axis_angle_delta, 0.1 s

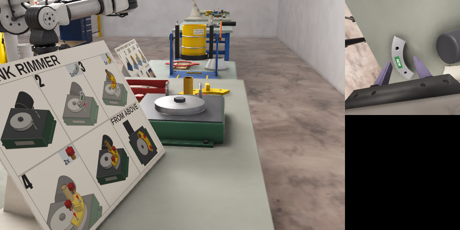R 456 -268 83, 2 -1 -100, 100 -6 2, 58. Base. Camera 929 -1251 369, -12 94 -31, 99 13 -1

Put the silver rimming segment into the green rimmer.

position: -1.9 -2.2 -0.2; rotation: 0.10 0.29 0.95 3.7
base: 0.0 0.0 0.0
